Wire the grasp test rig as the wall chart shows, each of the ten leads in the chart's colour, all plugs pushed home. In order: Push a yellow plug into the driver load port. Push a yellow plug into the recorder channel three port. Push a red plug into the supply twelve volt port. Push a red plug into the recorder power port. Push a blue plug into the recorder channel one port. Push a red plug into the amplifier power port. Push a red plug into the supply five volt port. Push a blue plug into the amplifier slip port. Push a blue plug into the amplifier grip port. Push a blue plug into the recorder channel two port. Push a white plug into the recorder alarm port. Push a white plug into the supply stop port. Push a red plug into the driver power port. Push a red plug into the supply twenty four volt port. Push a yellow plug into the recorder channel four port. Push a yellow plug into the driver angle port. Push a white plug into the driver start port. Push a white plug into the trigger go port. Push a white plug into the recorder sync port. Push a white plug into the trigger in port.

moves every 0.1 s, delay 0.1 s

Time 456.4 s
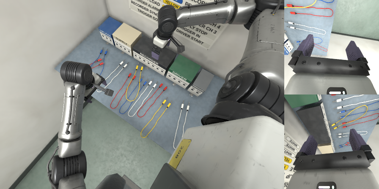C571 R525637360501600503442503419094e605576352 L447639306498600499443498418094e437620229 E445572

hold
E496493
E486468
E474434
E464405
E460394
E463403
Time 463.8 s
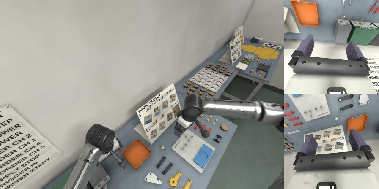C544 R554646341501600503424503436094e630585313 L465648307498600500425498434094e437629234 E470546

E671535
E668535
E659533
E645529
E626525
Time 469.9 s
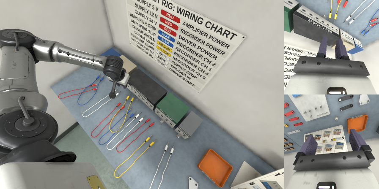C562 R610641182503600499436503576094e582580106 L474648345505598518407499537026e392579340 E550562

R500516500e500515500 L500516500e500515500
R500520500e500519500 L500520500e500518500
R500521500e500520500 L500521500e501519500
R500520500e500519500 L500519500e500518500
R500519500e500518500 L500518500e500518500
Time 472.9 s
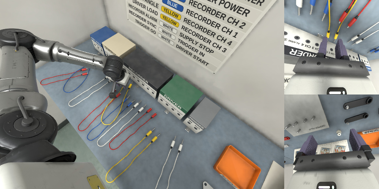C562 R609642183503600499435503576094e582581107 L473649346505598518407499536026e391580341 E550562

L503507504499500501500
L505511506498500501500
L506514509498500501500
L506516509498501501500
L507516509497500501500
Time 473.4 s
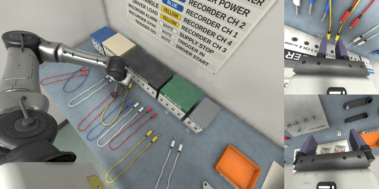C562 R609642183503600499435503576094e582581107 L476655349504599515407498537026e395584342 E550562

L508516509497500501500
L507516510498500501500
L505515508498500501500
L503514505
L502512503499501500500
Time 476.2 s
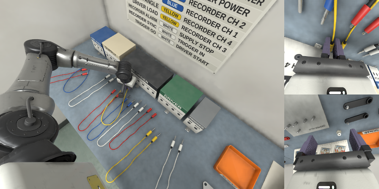C562 R609642183503600499435503576094e582581107 L479668353502600510407498537012e401592343 E550562

L498485494500501500500
L497483491500503500500
L497481488500505500500
L497476483500507500500
L497472480500508500500
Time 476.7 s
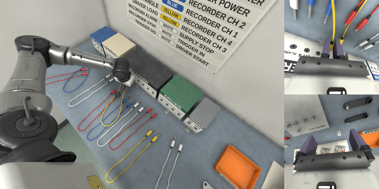C562 R609642183503600499435503576094e582581107 L478658347503599510410498544012e397586343 E550562

L498471478500508500500
L500473477499508501500
L504479475499508501500
L510486472500507500500
L514493468500505500500
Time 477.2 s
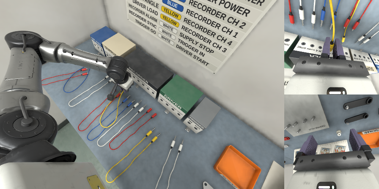C562 R609642183503600499435503576094e582581107 L479645334504599509418498557012e397584343 E550562

L516498466500504500500e522514507
L518501466500504500500
L519501467500505500500
L519501465499505500500
L519501466499504500500
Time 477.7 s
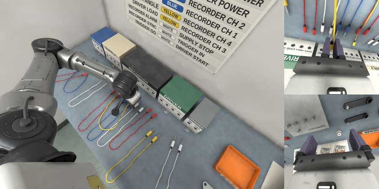C562 R609643183503600498435503576094e582582107 L489645315505599509423498564012e412595346 E550562

L520503469500504500500
L521504473500504500500e538520501
L521505479500503500500
L520506486500502500500
L520508491
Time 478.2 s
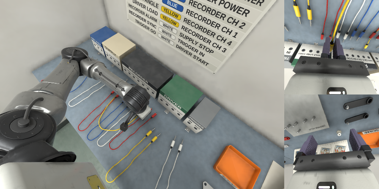C562 R609643183503600498435503576094e582581107 L500647302505600508427498568012e431606347 E550562

L521510495
L522512497
L522513498
L522513499
L522513499
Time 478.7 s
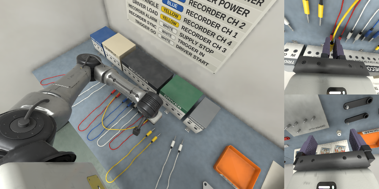C562 R609643183503600499435503576094e582581107 L512654300505600508427498568012e442612344 E550562

L522513499
L522512499
L520511499
L518509500
L514507502
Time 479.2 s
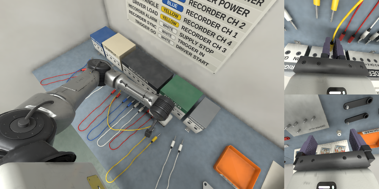C562 R609643183503600499435503576094e582581107 L524660300505600508427498569012e451616341 E550562

L511505504
L509504504
L509503504
L509503505
L507502505
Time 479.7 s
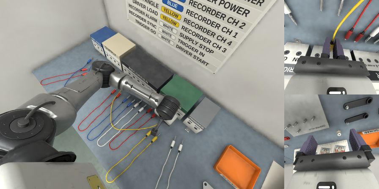C562 R609643183503600499435503576094e582581107 L529663302505600508427498568012e455617340 E550562

L503501503
hold
hold
hold
L502500501
L503499502
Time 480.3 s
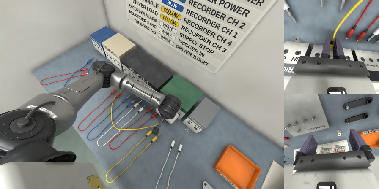C562 R609643183503600499435503576094e582581107 L530663303505600508427498568012e455617340 E550562

L503498502
L503499502
L503500502
L503500503
L503500503
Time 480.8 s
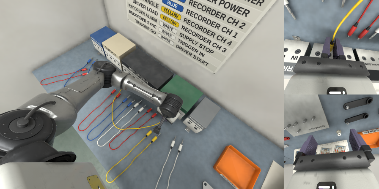C562 R609643183503600499435503576094e582581107 L532663304505600508427498568012e456617340 E550562

L503500503e502496502
L503500503
L503500504
L503500503
L503500503
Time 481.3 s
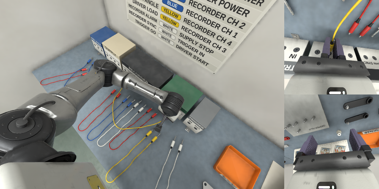C562 R609643183503600499435503576094e582581107 L533662306505600508427498569012e457615340 E550562

hold
hold
hold
L501501501500500500514
L501501501500500500509
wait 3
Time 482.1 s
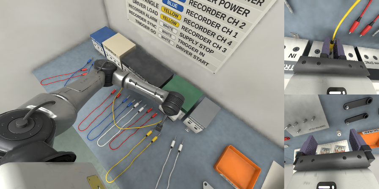C562 R610643183503600499435503576094e582581107 L534663306505599508427498568023e457615340 E550562

hold
L500500500501500499500
L500500500502500498500
L500501500503500496500
L500503500505500495500
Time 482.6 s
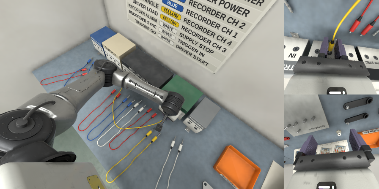C562 R609643183503600499435503576094e582581107 L534663306508599510427498568021e456616340 E550562

L500503500507500494500
L501502500508500493500
L500502500507500492500
L500502500506500493500
L499502501506500494500
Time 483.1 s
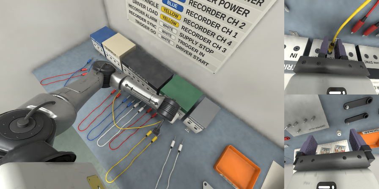C562 R609643183503600499435503576094e582581107 L534664306520595523427499568021e454617340 E550562

L500501500505500496500
L500501500503500497500
hold
hold
hold
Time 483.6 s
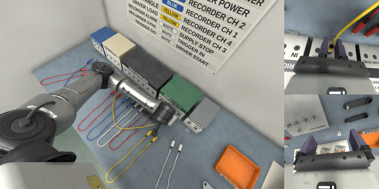C562 R609643183503600499435503576094e582581107 L534665307525592529427499568021e453618339 E550562

L500500500500500500479
hold
L500500500
hold
hold
hold
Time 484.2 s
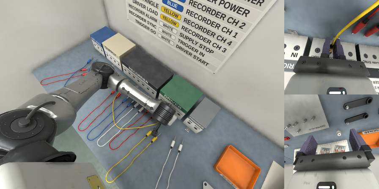C562 R609643183503600499435503576094e582581107 L534665307525592529427499568012e453618339 E550562

L501499501
L502499502
L504500503
L505500504
L506499505
L505499505
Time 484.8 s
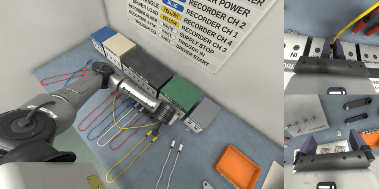C562 R611639178503600499435503576094e584578102 L537661302525592529427499568012e455615334 E550562

L505500504
L506499505
L507499506
L508499507
L508499507
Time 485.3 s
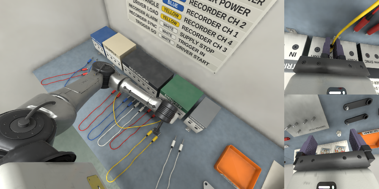C562 R611639178503600498435503576094e584578102 L538661303525593528427499568012e456614334 E550562

L508499507
L507499506
hold
hold
hold
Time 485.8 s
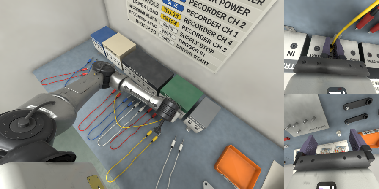C562 R611639178503600499435503576094e584578102 L539661305525593528427499568012e456614334 E550562

L505499504
hold
L505499504
L505499504
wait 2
L505499503
L504499502
L503499501
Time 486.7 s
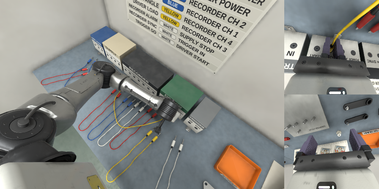C562 R611639178503600499435503576094e584578102 L539661305525593528427499568012e456614334 E550562

L502499500
L501499500
L500499499
Le501497502
hold
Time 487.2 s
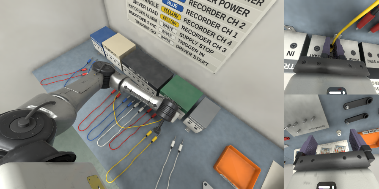C562 R609643183503600499435503576094e582581107 L537664310525593528427499568012e454617340 E550562

hold
hold
L500499499501500500514
L500499499501500500510
hold
hold
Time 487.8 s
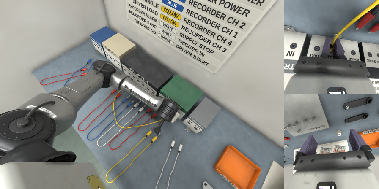C562 R609642183503600499435503576094e582581107 L537664310525593529427498568019e455617340 E550562

hold
hold
L499498500
L499493499
L499488498
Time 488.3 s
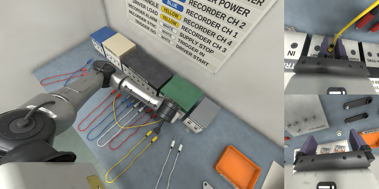C562 R609642183503600499435503576094e582581107 L537663309525592529427498568022e455616340 E550562

L498485498
L497484499
L497484499
L495485500
L494488501499500500500
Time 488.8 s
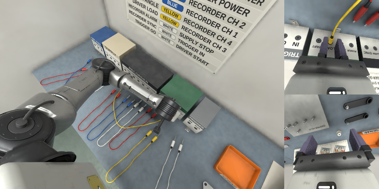C562 R609642183503600499435503576094e582581107 L536655309525592529427498568022e455613342 E550562

L490491504498499501500
L484495510498497502500
L478497515497495502504
L472499519496494502500e469489509
L468500522496493503500
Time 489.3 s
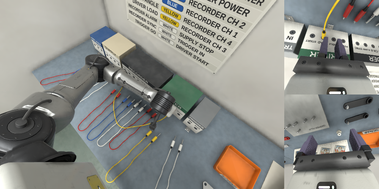C562 R609642183503600499435503576094e582581107 L527651314521594526423500564022e444609345 E550562

L466501524496493503500
L467501524496494503500
L467501523496494503500
L468500523495493503500
L467500523495493503500
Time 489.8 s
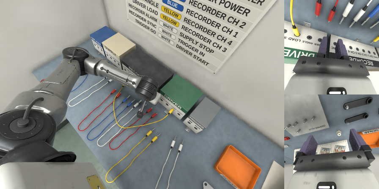C562 R609642183503600499435503576094e582581107 L508651326513597521416500554026e423602347 E550562

L466500524496493503500
L466499524496494503503e467477498
L467499523496494503500
L468500523496493503500
L471502521496494503500
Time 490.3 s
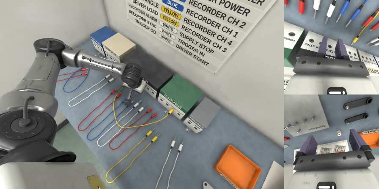C562 R609642183503600499435503576094e582581107 L490651339506599514410499543026e405590345 E550562

L474503519496495503496
L479504516498496502500
L484505514
L486508512500500500500
L486510512
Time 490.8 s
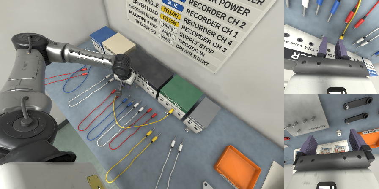C562 R609642183503600499435503576094e582581107 L478653349502599510407498536025e396585343 E550562

L486511513
L487511513
L488510512
L491508509
L494505506
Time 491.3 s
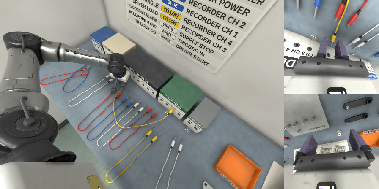C562 R609642183503600499435503576094e582581107 L471659355502600510407498537025e393583341 E550562

hold
hold
hold
L500504501
L501508503500501500500
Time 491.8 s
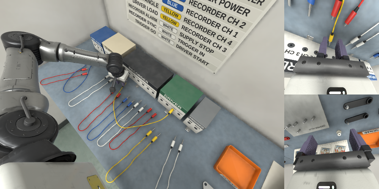C562 R609642183503600499435503576094e582581107 L470660357502599510407498537025e393583341 E550562

L502513504500502500500
L502515504500503500500
L501515504
L500514502500501500500
L500512501
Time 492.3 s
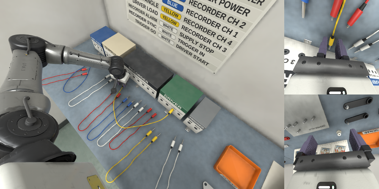C562 R609642183503600499435503576094e582581107 L470668358502600509408498540025e395587342 E550562

L500510500
L499509500
L500508500
L500505500
hold
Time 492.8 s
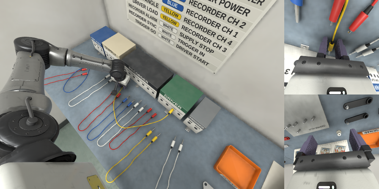C562 R609642183503600499435503576094e582581107 L470673358502600510408498540025e396589342 E550562

hold
hold
hold
L500500500500500500475
hold
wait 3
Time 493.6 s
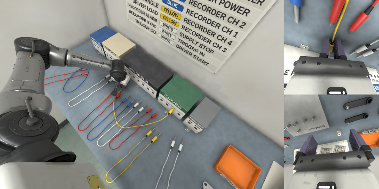C562 R609642183503600499435503576094e582581107 L470673358502600510408498540013e396589342 E550562

hold
L500499500
L500496500
L500491499
L499488499
L499486499
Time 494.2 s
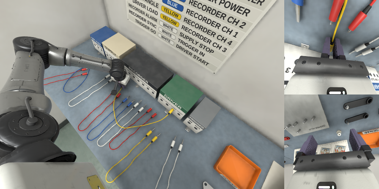C562 R609642183503600499435503576094e582581107 L470670358502600510408498540012e395587342 E550562

L499484498500501500500
L500483497500502500500
L502480497500503500500
L503477496500505500500
L504478496500506500500
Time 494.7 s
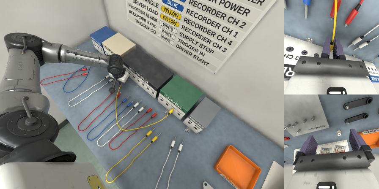C562 R609642183503600499435503576094e582581107 L470660357503599510410498543012e392583341 E550562

L506482494499506500500
L509488493499508500500
L510494493500508500500
L512498493500508500500
L513501492500509500500
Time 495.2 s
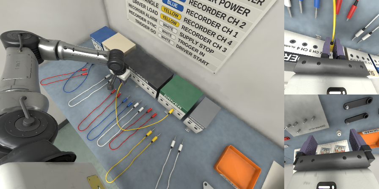C562 R609642183503600499435503576094e582581107 L474653353504600509417498555012e394583342 E550562

L512504493500508500500e510504504
L509506494500507500500
L507506497
L505507497500502500500
L505508497500502500500
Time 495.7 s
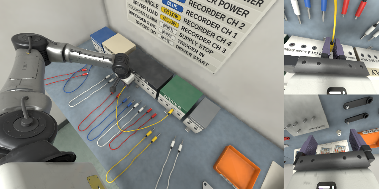C562 R609643183503600499435503576094e582582107 L480656350505600508424498565012e398587343 E550562

L505509498500502500500
L505510499500502500500
L504510499
L503509499500501500500
L502508500500501500500
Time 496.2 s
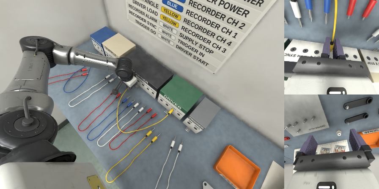C562 R609643183503600499435503576094e582581107 L482662349505600508426498567012e401590344 E550562

L501504500500501500500
L500501500
hold
hold
L502500501
L503499501
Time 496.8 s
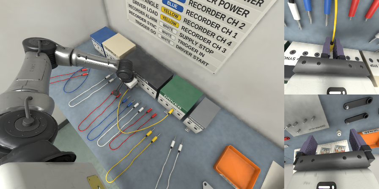C562 R609643183503600499435503576094e582581107 L483663349505600508427498568012e402591344 E550562

L503499502
L503499502
L503500502
L502500503
L502500503
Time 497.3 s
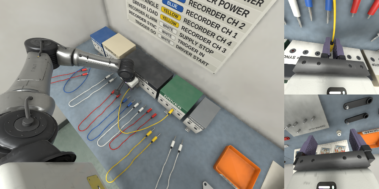C562 R609643183503600499435503576094e582581107 L484663350505600508427498568012e403591344 E550562

L503500504
L504500505
L503501504500500500500
L502501503
L502500503
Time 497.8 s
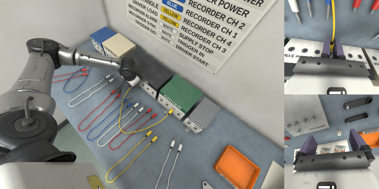C562 R609643183503600499435503576094e582581107 L486663352506599508427499568012e404592345 E550562

hold
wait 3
L501501501500500500514
L501501501500500500509
hold
hold
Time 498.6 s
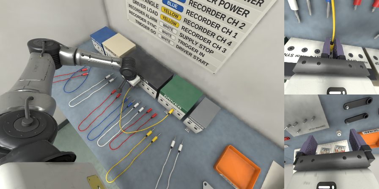C562 R609643183503600499435503576094e582581107 L486663353506600508427499569012e405592345 E550562

hold
L500500500
hold
L499500500502500498500
L500501500504500497500
